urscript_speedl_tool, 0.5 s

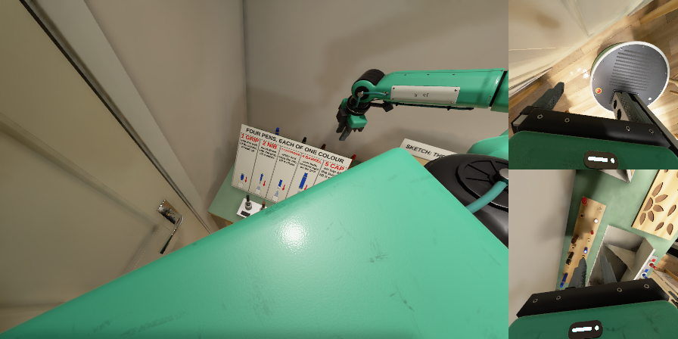R 323 605 498, -1 100 -1, 8 -1 -100, 27. L -296 969 -122, 0 100 0, 90 0 43, 110. Base. Head -26 60. Camera 1675, 0 87 50, 100 0 0

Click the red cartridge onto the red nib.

speedl(in_tool([0.023, 0.000, 0.223, 0.00, 0.00, 0.00]), a=5) # right
rq_move(192) # right
speedl(in_tool([0.000, 0.000, 0.000, 0.00, 0.00, 0.00]), a=5) # left
rq_move(0) # left
set_base([0.000, 0.000, 0.000])
set_head([0.00, 0.00])
